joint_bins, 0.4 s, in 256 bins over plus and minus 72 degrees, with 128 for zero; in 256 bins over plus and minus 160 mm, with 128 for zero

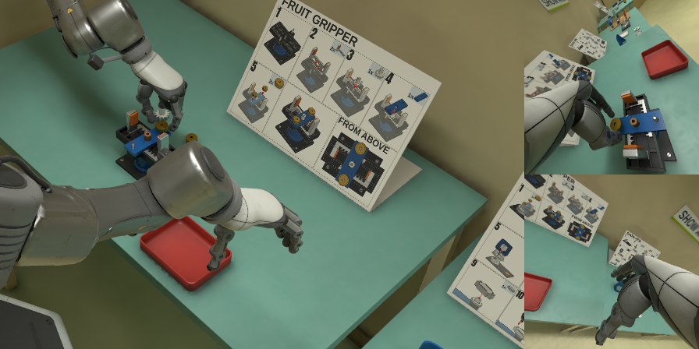R joints -5 111 -30 134 32 -31 80, 471 -456 257, 0 0 -100, 100 0 0, 104, tips 9 -10 133, 25 112 135, 7 113 135, -11 113 131. L joints 52 43 -83 120 27 -55 52, 520 18 106, 0 2 -100, -66 75 2, 18, tips 15 -26 134, 17 -74 136, 7 -48 70, -11 -46 62. Torso joints 825. Base. Camera 93 -1075 1132, 38 60 -70, 89 -45 9

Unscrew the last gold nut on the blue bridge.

128 128 128 128 128 128 129 255 128 128 128 128 128 128 128 128 128 128 128 128 164 130 98 118 194 173 49 41 128 127 128 128 128 128 127 128 132 128 129 132 128 128 128 128
